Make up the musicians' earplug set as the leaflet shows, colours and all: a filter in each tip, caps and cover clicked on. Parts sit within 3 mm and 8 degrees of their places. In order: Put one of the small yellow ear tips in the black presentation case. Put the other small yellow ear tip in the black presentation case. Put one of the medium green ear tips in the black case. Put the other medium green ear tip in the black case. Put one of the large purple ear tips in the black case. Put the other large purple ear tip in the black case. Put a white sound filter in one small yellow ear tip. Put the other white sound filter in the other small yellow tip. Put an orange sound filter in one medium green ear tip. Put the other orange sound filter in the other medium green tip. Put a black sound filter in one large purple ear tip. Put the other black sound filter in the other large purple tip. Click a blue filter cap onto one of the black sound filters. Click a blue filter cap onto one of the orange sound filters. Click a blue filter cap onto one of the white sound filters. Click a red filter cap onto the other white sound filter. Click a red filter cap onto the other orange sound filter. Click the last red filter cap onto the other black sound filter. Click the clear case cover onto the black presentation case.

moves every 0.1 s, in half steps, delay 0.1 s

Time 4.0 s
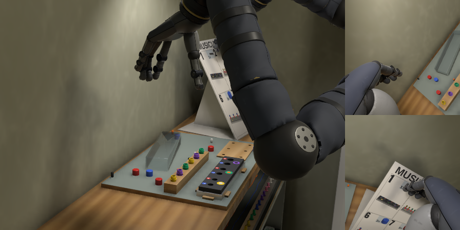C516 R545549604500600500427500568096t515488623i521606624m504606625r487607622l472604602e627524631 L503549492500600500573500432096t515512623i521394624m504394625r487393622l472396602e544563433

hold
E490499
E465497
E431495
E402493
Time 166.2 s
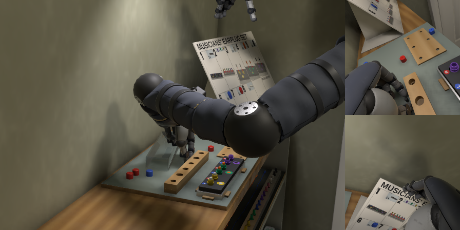C516 R545527604500600500427500568096t515488623i521606624m504606625r487607622l472604602e627503631 L513607542521598498466505406004t515467624i516440625m507456574r490460566l478461559e536563456

Lt500497500i500503500
hold
Lt500497500
Lt500497500i500504500
Lt500497500
Li500504500
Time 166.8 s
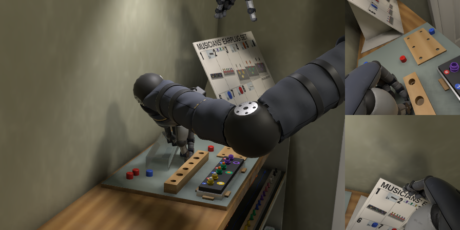C516 R545527604500600500427500568096t515488623i521606624m504606625r487607622l472604602e627503631 L513607542521598498466505406000t515464624i516443625m507456574r490460566l478461559e536563456

Lt500499500i500502500
Lt501496499i501504498m500500498r500500498l501499498
Lm500500497r500500497
Lt501494498i501506498m500500497l501500497
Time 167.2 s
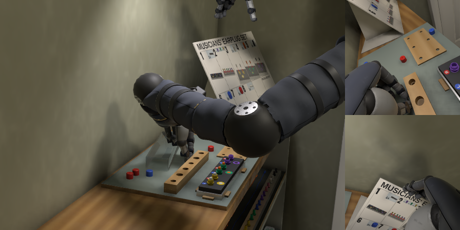C516 R545527604500600500427500568096t515488623i521606624m504606625r487607622l472604602e627503631 L513607542521598498466505406000t515463624i516445626m507456574r490460566l479461559e536563456

Li501505499m500500497r500500497l500500498
L502494500t500495499m500500497l500500498
L502484500m500500497r500499498l500499498
L500472500
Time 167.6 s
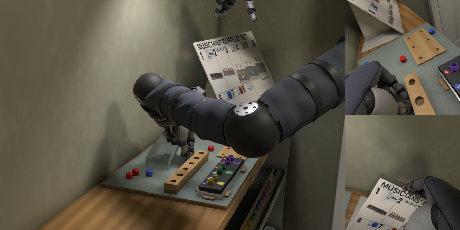C516 R545527604500600500427500568096t515488623i521606624m504606625r487607622l472604602e627503631 L513606542521598498466505406000t516462624i517445626m507456570r490460562l479460556e536563456

L500466500
L502462500r500499499
L504460500
L516470496500496500500
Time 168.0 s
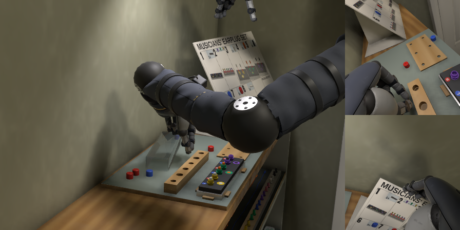C516 R545527604500600500427500568096t515488623i521606624m504606625r487607622l472604602e627503631 L514599542521598498466505406000t515462624i517445626m507456568r490459561l479460555e535561456

L532484489500492500500
L544492485500486500500
L548496483500480500500
L550498483500478500500
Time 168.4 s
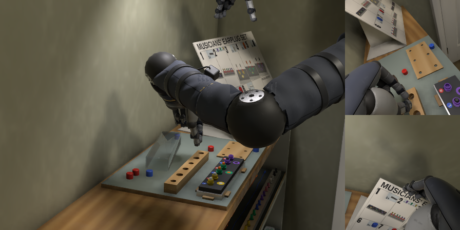C516 R545527604500600500427500568096t515488623i521606624m504606625r487607622l472604602e627503631 L520595540521598499472505404000t515462624i517445626m507456568r490459560l479460555e536556449

L550498485500478500500
L546496485500478500500
L544498485500480498500
L540502487500486498500
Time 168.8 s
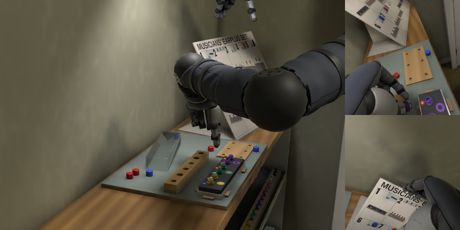C516 R545527604500600500427500568096t515488623i521606624m504606625r487607622l472604602e627503631 L530594536520598502488504401000t515462624i517445626m507456568r490459560l479460555e541544437

L530506489502492500500
L518512494
L510518498
L504516500
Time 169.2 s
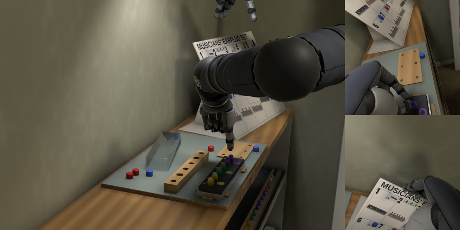C516 R545527604500600500427500568096t515488623i521606624m504606625r487607622l472604602e627503631 L537596534521598504496505400000t515462624i517445626m507456568r490459560l479460555e542533433

hold
hold
hold
L500500500
L498502500
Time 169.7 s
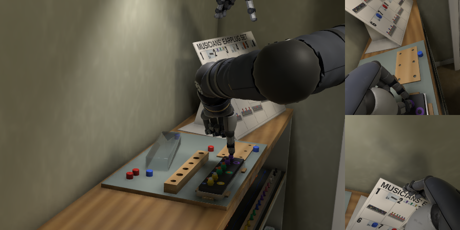C516 R545527604500600500427500568096t515488623i521606624m504606625r487607622l472604602e627503631 L538598534521598504496505400000t515462624i517445626m507456568r490459560l479460555e542534433

L498502498
L498502498
L500502500
L502504500
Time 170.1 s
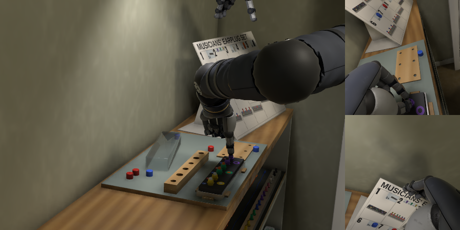C516 R545527604500600500427500568096t515488623i521606624m504606625r487607622l472604602e627503631 L537598534521598504495505400000t515462624i517445626m507456568r490459560l479460555e542534433

L500504500
L500504500
hold
L500502500
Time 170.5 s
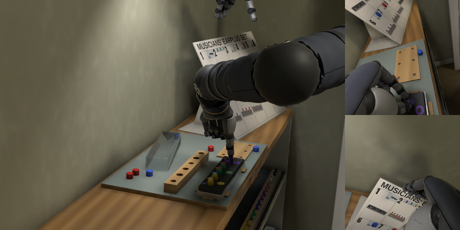C516 R545527604500600500427500568096t515488623i521606624m504606625r487607622l472604602e627503631 L537599534521598504495505400000t515462624i517445626m507456568r490459560l479460555e542535433

L500502500
hold
hold
Lt501495498
Lt500498499i500502499
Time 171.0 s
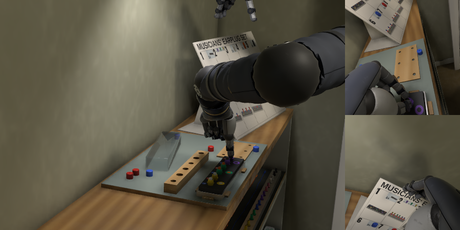C516 R545527604500600500427500568096t515488623i521606624m504606625r487607622l472604602e627503631 L537600534521598504495505400000t515462624i517445626m507456568r490459560l479460555e542535433

Lt500501500i500499500
Lt500502500i500498500
Lt500503500i500497500
Lt500504500i500496500
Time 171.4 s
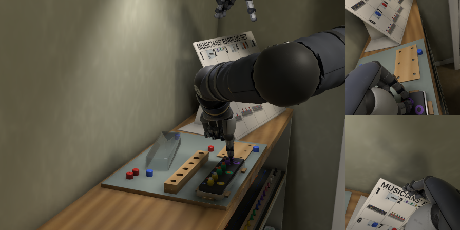C516 R545527604500600500427500568096t515488623i521606624m504606625r487607622l472604602e627503631 L537600534521598504495505400000t515464624i517444626m507456568r490459560l479460555e542535433

Lt500503500m500500501r500500501l500500501
Li499498500m500501503r500500502l500501502
Li499499500m500501504l500501504
Lr500500502l501501503
